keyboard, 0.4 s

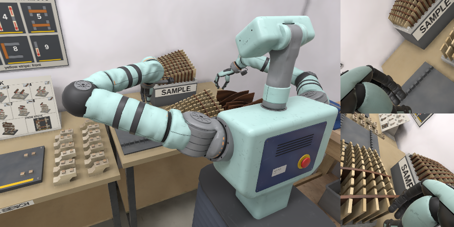R 297 477 1079, -3 100 2, -95 -3 32, 12, tips 13 27 104, 18 51 105, 3 52 106. L -82 437 813, 0 100 1, 40 1 -92, 12, tips 13 -27 105, 18 -51 105, 3 -52 105. Base. Camera 658, 2 52 85, 100 -4 0

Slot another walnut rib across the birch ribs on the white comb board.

R> d38 f12 w30 e16
